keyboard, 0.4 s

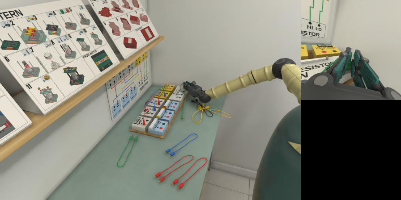R 232 747 1471, -41 5 91, 91 0 41, 11. Base. Camera 1647, -3 51 86, 100 6 0

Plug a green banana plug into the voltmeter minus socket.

> r1 z11
